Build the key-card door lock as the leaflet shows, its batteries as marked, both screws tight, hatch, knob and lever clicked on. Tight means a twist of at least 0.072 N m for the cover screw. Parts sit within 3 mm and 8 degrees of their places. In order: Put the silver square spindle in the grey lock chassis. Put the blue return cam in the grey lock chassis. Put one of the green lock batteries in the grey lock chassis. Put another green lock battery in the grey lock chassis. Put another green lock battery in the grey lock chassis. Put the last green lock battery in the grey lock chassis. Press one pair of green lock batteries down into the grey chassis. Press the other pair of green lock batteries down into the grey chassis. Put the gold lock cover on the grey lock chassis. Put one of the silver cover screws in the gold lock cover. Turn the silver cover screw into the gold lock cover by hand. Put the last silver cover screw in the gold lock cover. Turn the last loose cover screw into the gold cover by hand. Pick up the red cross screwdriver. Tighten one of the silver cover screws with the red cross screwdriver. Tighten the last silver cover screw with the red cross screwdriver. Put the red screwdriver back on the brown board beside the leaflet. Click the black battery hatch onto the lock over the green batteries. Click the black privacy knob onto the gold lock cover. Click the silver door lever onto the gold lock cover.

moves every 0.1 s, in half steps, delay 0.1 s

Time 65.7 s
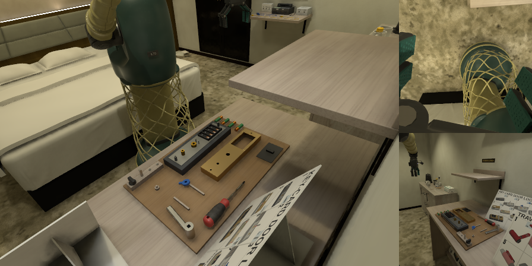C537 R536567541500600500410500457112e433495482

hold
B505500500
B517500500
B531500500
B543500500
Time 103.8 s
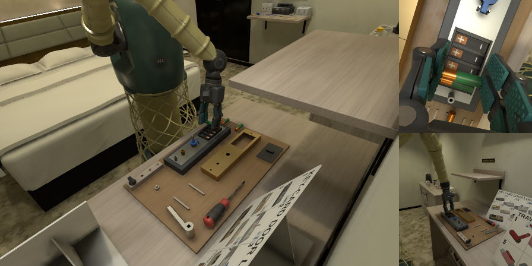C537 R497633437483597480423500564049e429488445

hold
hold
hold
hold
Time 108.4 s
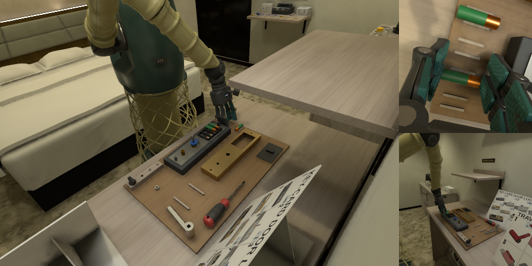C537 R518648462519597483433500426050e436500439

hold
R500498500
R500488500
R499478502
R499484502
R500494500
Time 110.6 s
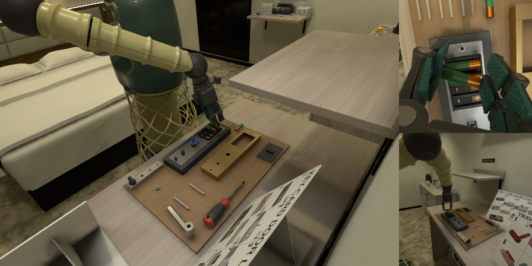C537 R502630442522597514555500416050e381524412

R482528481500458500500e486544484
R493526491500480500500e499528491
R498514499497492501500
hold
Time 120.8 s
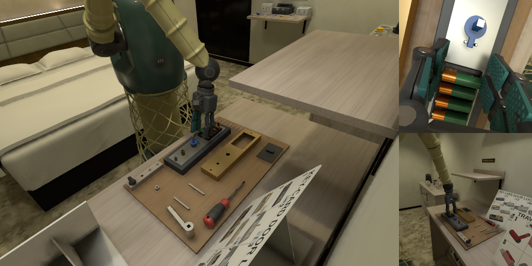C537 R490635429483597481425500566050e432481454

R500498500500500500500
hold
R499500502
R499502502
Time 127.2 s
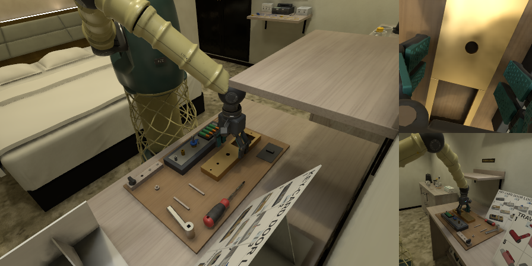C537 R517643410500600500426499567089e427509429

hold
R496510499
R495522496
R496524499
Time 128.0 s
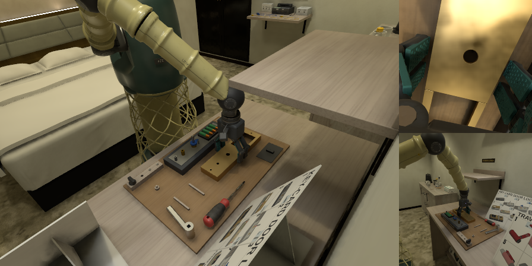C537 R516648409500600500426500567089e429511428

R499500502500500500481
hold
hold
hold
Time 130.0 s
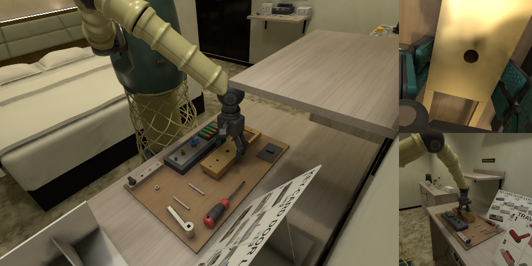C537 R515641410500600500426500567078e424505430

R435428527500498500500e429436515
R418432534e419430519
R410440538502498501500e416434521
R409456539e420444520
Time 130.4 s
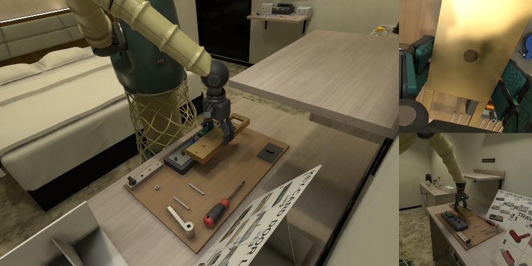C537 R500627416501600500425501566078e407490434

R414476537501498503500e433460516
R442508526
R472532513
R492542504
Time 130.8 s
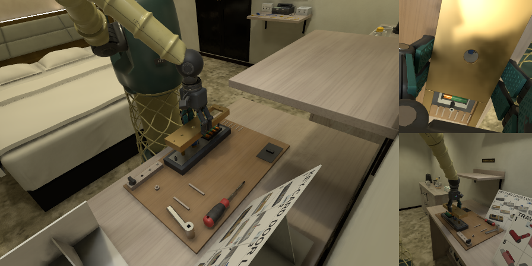C537 R485625423500600500424500566078e399485436

R499536502
R499520502e507512492
hold
hold
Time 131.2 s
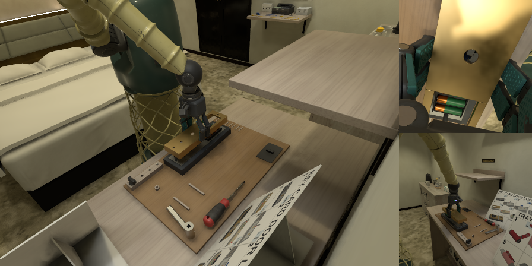C537 R485631423500600500425500566078e402488435

hold
hold
hold
R500510500
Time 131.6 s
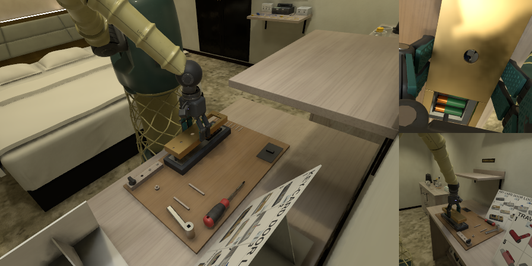C537 R485631423500600500425500566078e402488435

R500524500
R500530500
R500530500
R499528502
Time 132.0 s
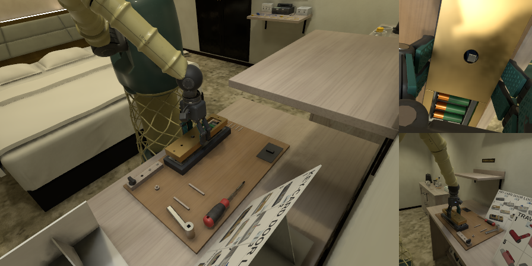C537 R485637423500600500425499566078e405490433

R499524502e512514491
R500514500
hold
hold
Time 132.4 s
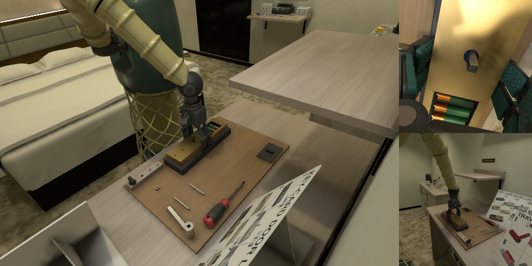C537 R485641423500600500425500566078e407492432

R500504500500500500514
hold
hold
hold
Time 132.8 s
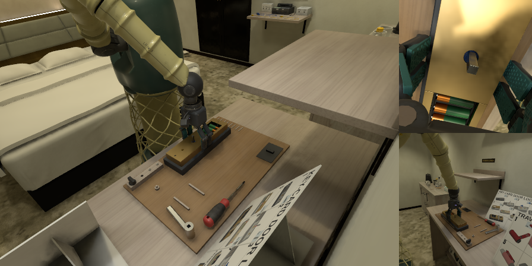C537 R485641423500600500425500566092e407492432

hold
hold
hold
R500476500
R496454499500496500500
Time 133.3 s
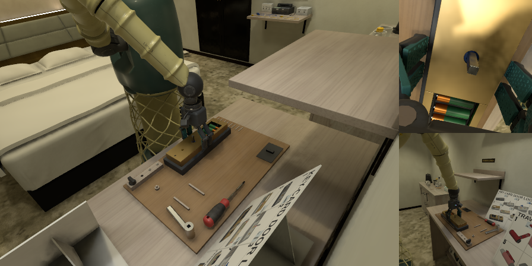C537 R484641423500600500425499566092e406491433

R479442486500476500500e435484498
R460444470500454500460e404500482
R442460455500436500460e389518472
R434476448500424500460e386532467
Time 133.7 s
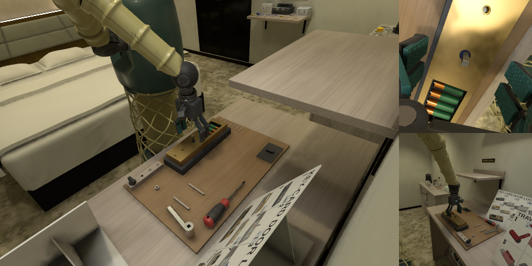C537 R478629418500600500411500545081e388491430

R430488447500418500460e390540469
R430494447500418500470e397544473
R430500447499418502500e404548476
R431506445499418502500e409550482
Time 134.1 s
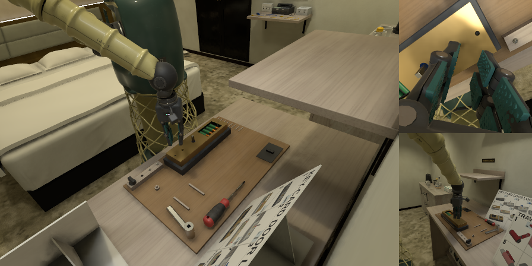C537 R463626406501600500401501485020e364500424

R430516447500418500500e416552485
R434526448500420500500e426552488
R444542456499432502500e443552486
R457556467499446502500
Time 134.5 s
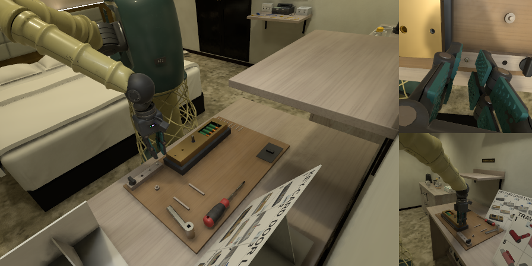C537 R448631394501600500427501432020e348512421

R475556480499466502500
R489546494497486501500
R497526501
hold
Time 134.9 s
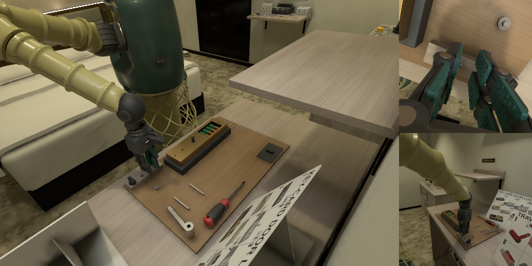C537 R443642391500600500443500418020e347518419

R500500500500500500500
hold
hold
R501498503
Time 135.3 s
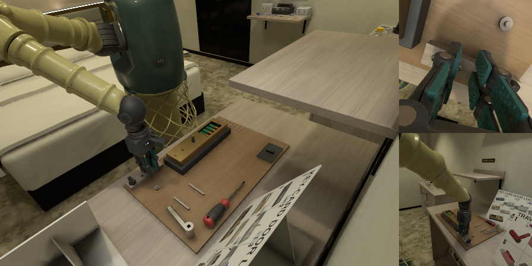C537 R443642390500600500443500418020e347518418

hold
R501498503
hold
R502498501
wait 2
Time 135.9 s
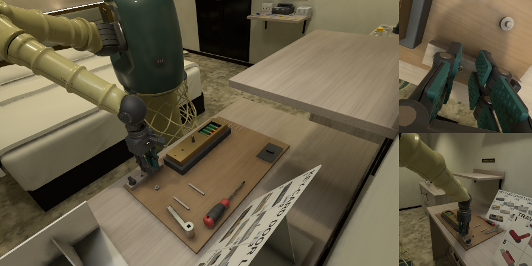C537 R443642391500600500443500418020e347517419

hold
R506512502
R509520503e510514491
R508516503
hold
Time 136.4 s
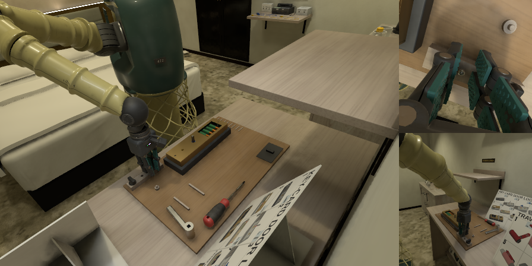C537 R444645391500600500443500418020e349519417

hold
R499498502500500500480
hold
hold
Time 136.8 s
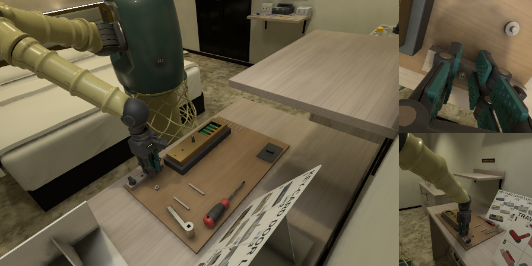C537 R444645391500600500443500418010e349519417

hold
hold
hold
hold
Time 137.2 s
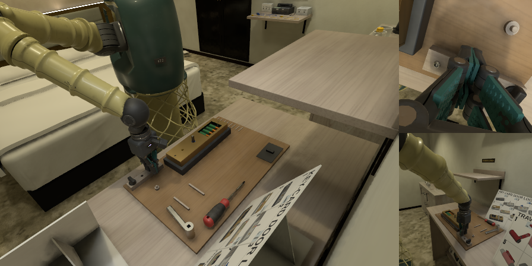C537 R444645391500600500443500418000e349519417

hold
R502500501
R502486501
R500474500
R500478500
hold
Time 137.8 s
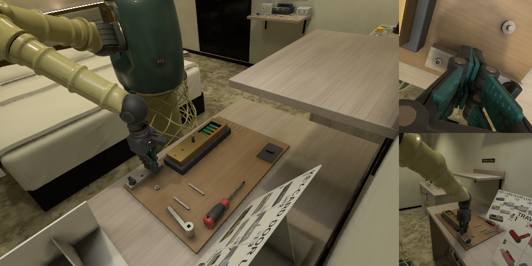C537 R444641391500600500443500418000e348518418

hold
hold
R499498502
hold
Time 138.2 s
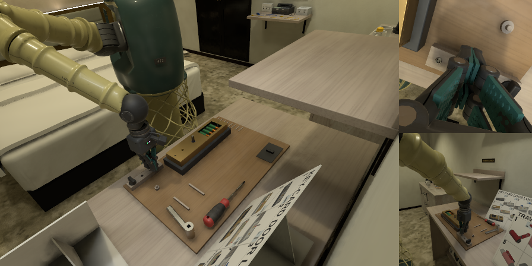C537 R444641391500600500443500418000e348517418

hold
hold
R500500500
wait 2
R500492500500500500520
R500484500
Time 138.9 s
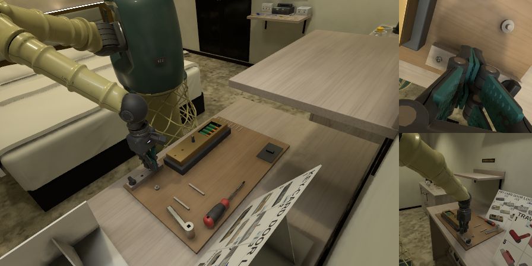C537 R444641391500600500443500418000e347517419

hold
R502496501
hold
hold
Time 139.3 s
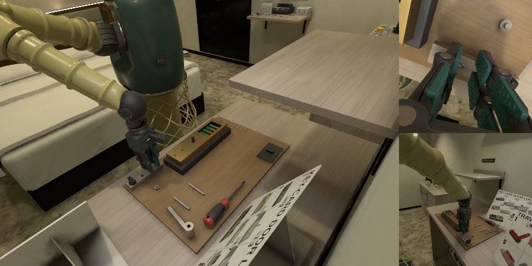C537 R444639391500600500443500418020e347516419

hold
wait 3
R502500501
R503500499
hold
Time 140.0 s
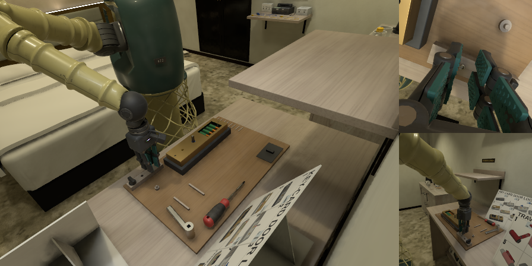C537 R444639391500600500443500418020e347516419

hold
hold
R501492503500492500500
R501488504500482500500
R502494505500470500500e490510498
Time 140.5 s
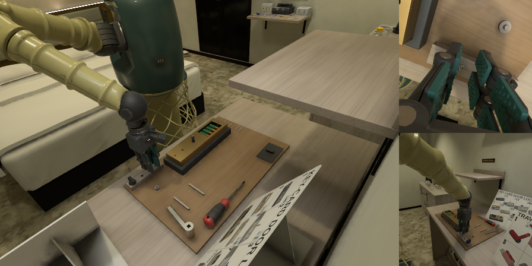C537 R444638391500600500447500415020e347516419

R502506505500464500500
R501522503500474500500
R501526503500488500500
R501518503500496500500
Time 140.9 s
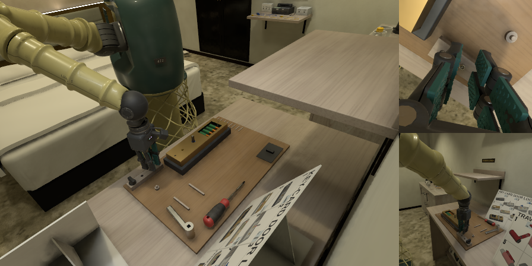C537 R445641392500600500466500406020e347519418

hold
hold
hold
R502512501
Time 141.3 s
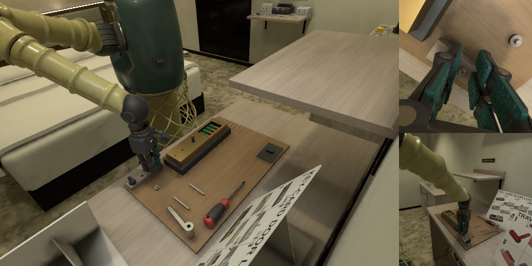C537 R445642392500600500466500406020e347519418

R502520501
R500516500
hold
hold
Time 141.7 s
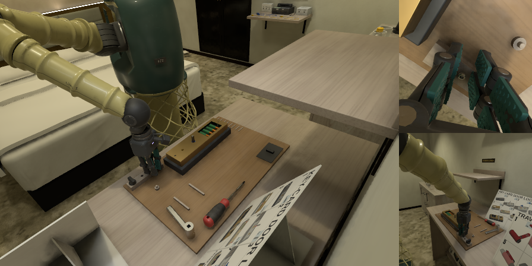C537 R445645392500600500466500406020e348520417

R500500500500500500480
hold
hold
hold
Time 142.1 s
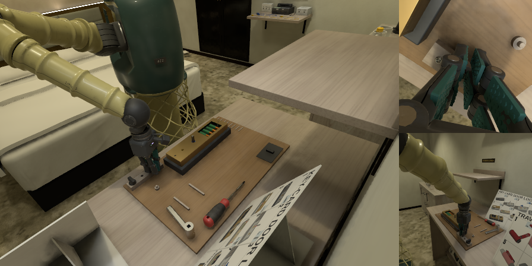C537 R445645392500600500466500406008e348521417

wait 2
R502492501e491502501
R502476501
R500474500
R502484501
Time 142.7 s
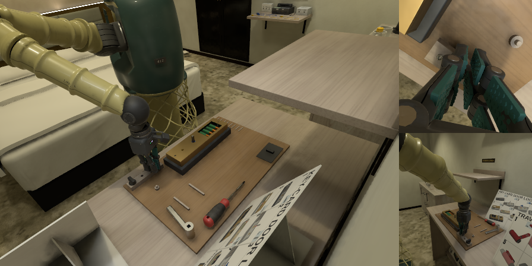C537 R445642392500600500466500406008e347520418

hold
hold
hold
R503488503500486500500
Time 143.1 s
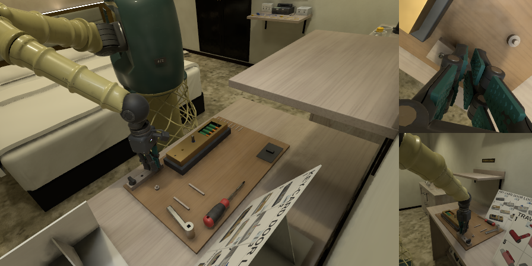C537 R445641392500600500466500406008e347519418

R506478506500470500500
R511476510500450500500e493502502
R517480512500430500500e492510497
R519484511500420500500e498512495
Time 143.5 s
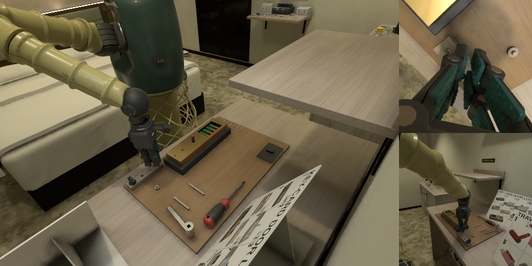C537 R447637394500600500503500400008e346520418

R519484511500416500500e502510494
R519486511500414500500e504510495
R519486511500416500500e502512494
R521486512500416500500e502512494
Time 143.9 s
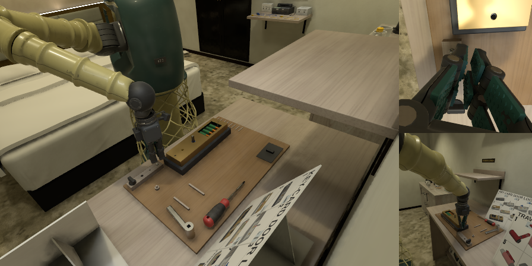C537 R452633396500600500562500422008e346522417

R521486514500414500500e504510495
R521488514501414498500e506510496
R521488514500414500500e508510495
R521486512500414500500e506510494
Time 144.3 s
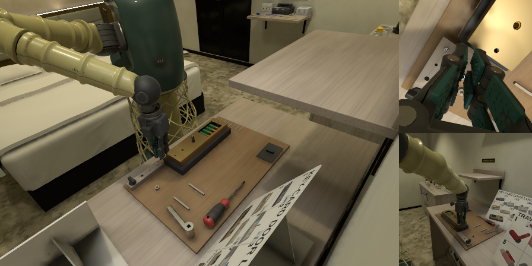C537 R456631399500600500597500475008e348524416

R521486512500416500500e506510494
R519488511500416500500e508510495
R519488513500416500500e508510495
R519494511500420500500e508510495
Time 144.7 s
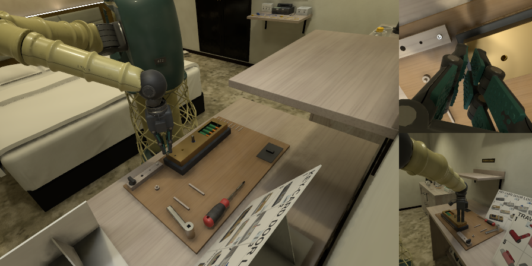C537 R461628402500600500592500539008e349526415

R517500511500428500500e511512493
R510514508500452500500
R507522505501476498500
R503518503501490498500
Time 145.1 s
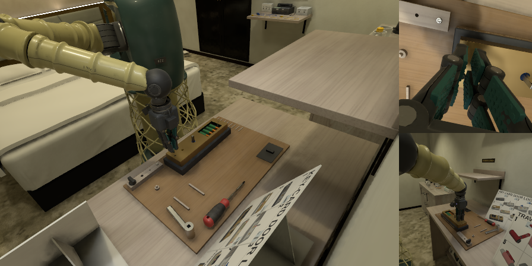C537 R463630404500600500571500570008e351529413

hold
hold
hold
hold
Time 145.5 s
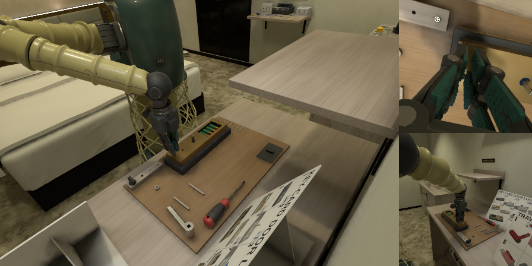C537 R463631404501600500570499571008e351529413

R501502498
R501504498
R500508500
R500512500
R502516501
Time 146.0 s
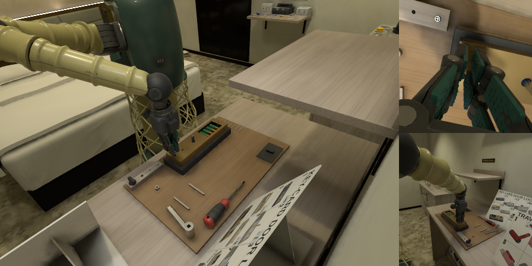C537 R463633403501600500570499571008e352530413

R502516501
R500510500
hold
hold
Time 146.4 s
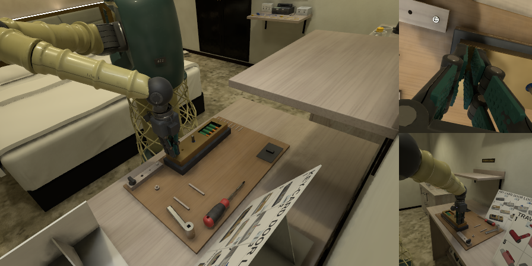C537 R463635403501600500570499571008e352531412

R503500503500530500500e506498500
R507500505500562500500
R511500506500582500500e515488501
R513500505500596500500e521486501
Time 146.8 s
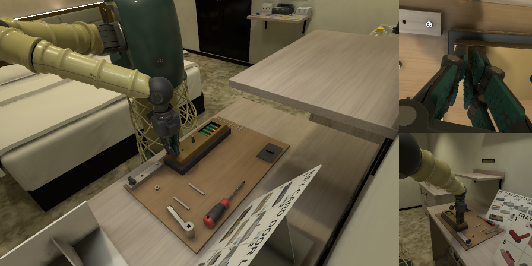C537 R464635404501600500589500546008e354529413

R514500503500600500500e523482502
R513500500500602500500e523482502
R513500498500602500500e522480504
R513500494500602500500e524478504
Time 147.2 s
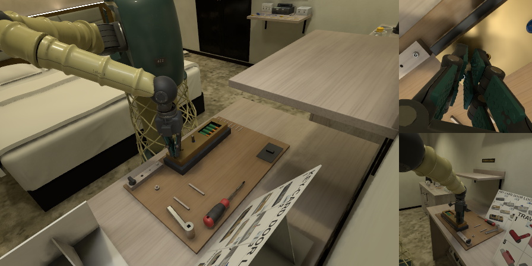C537 R467635404500600500596500472008e359524413

R511500493500602500500e519478505
R510500491500604500500e521476506
R507500488498606499500e523474508
R505500487498606499500e520472509
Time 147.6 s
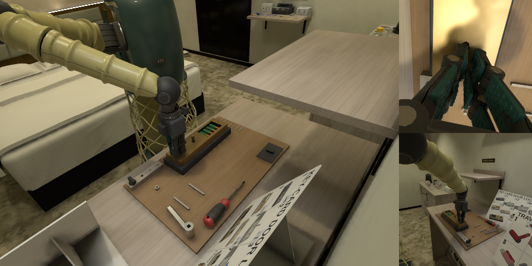C537 R469635401500600500548500412008e364520414

R503500486500606500500e520472509
R500500487500606500500e522472510
R497500486497606501500e521470512
R494502487497608501500e522466514
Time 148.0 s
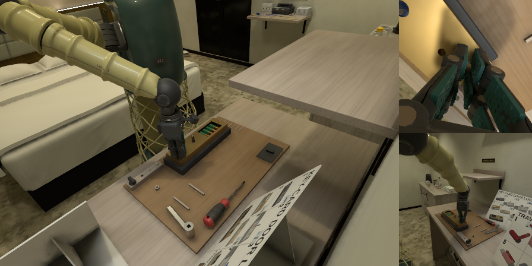C537 R469635398501600501469501405008e368514416

R491502488499610502500e524466515
R490500492499610502500e525462518
R489500494497610501500e527458520
R489500496497610501500
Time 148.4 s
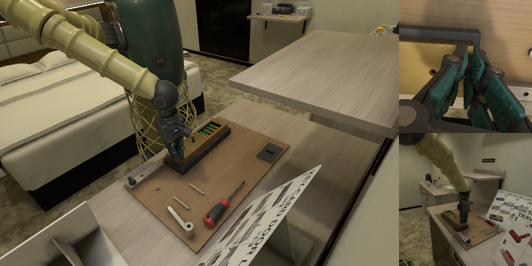C537 R467635397500600500409500459008e373506420

R487500500499612502500
R487500502499612502500e538454529
R487500506499612502500e540456531
R488500509500612500500e549452535
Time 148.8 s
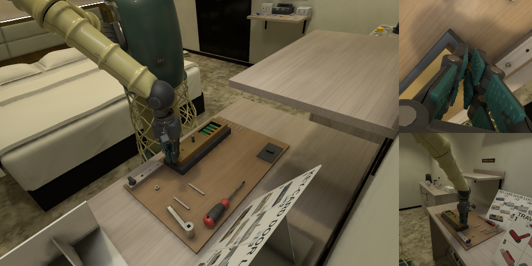C537 R463635397500600500409500542008e381495427

R490500511500614500500e560448541
R493500512501612503500e567452543
R496500511501596503500e562462540
R498500510501572503514e549472530
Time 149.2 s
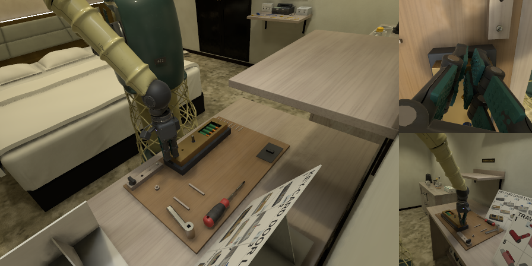C537 R462635400500600500471500596008e393485435

R501500504500540500510
R499500502
hold
hold
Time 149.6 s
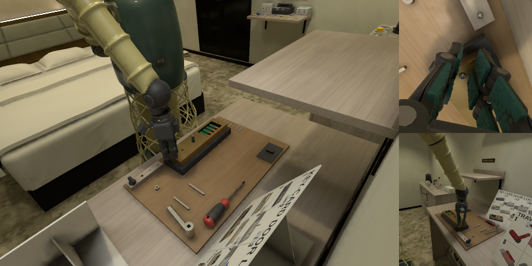C537 R462635401500600500496500600018e397483437

hold
R501500496500474500500
R502500494500446500500e465522474
R503500491500418500503
